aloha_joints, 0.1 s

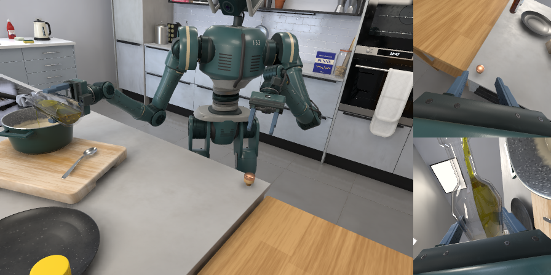R joints 0 20 50 112 30 -36 79, 420 -637 1129, 83 -55 1, 2 1 -100, 78. L joints 41 12 -46 121 22 -96 31, 466 -9 1076, 61 -35 -71, -50 -87 0, 60. Torso joints 480. Camera 1246 -343 1416, -89 18 -42, 17 98 7
[0.710, 0.213, -0.805, 2.114, 0.385, -1.675, 0.546, 0.55, -0.004, 0.341, 0.871, 1.954, 0.532, -0.635, 1.381, 0.71, 0.480]

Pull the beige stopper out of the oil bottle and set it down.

[0.709, 0.215, -0.804, 2.116, 0.386, -1.675, 0.546, 0.55, -0.004, 0.340, 0.872, 1.957, 0.532, -0.635, 1.382, 0.61, 0.480]
